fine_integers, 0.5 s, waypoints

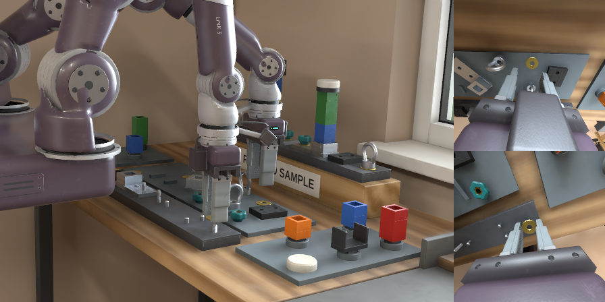R 300 -220 58, 0 0 -100, -20 -98 0, 29. L 498 -84 67, -1 1 -100, -18 -98 -1, 48. Base. Camera -398 -1258 448, 56 80 -22, 83 -56 4
30049,-21967,5761,-31244,3076,35,2894,49778,-8406,6725,-31212,2841,228,4787,0,0,0

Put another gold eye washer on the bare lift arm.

30040,-21954,5764,-31247,3078,42,2136,50517,-9185,3637,-31261,3021,76,4787,6,10,4
